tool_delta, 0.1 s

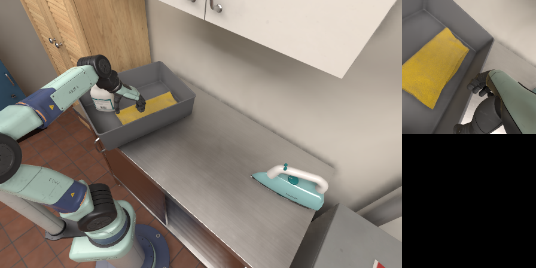R -250 623 649, -14 98 -10, 79 17 58, 70, tips 15 4 124, 21 89 125, 4 89 125, -13 90 122, -27 91 109. Camera 807, 6 76 65, 100 -8 0

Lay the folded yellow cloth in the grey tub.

done
